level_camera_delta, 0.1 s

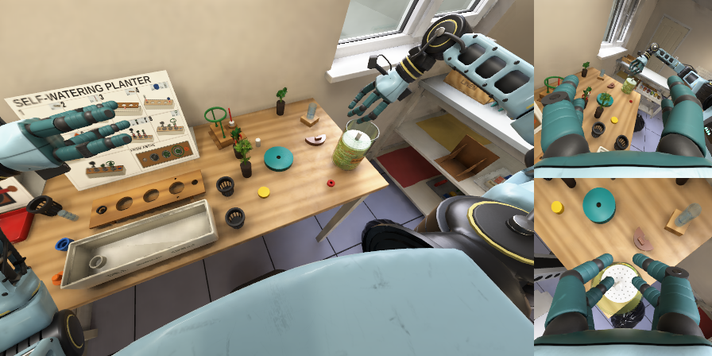R 274 353 469, -45 89 9, 32 7 95, 25, tips 19 -20 131, 19 20 131, -19 21 131, -19 -21 131. L -252 199 242, 80 7 60, 57 -40 -71, 112, tips 19 66 131, 19 -66 131, -19 -66 131, -19 66 131. Base. Camera 557, 0 84 55, 100 0 0

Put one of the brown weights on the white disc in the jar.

R465526545480534480499t500501500i500499500m500500500r500500500 L499501502500500500500 B500500500
